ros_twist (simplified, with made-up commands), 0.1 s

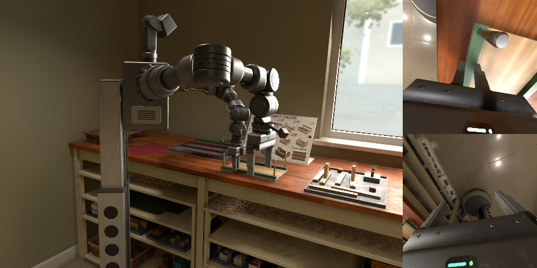R 435 -455 209, 0 0 -100, -70 -71 0, 110. L 484 118 30, 0 0 -100, 61 79 0, 21. Base. Camera 131 -1433 515, 11 98 -19, 99 -10 3

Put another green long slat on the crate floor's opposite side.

right_twist: {linear: {x: 0.000, y: 0.000, z: 0.000}, angular: {x: 0.00, y: 0.00, z: 0.00}}
right_gripper: {position: 0.110}
left_twist: {linear: {x: 0.003, y: -0.004, z: 0.010}, angular: {x: 0.00, y: 0.00, z: 0.00}}
left_gripper: {position: 0.033}
cmd_vel: {linear: {x: 0.000, y: 0.000}, angular: {z: 0.00}}
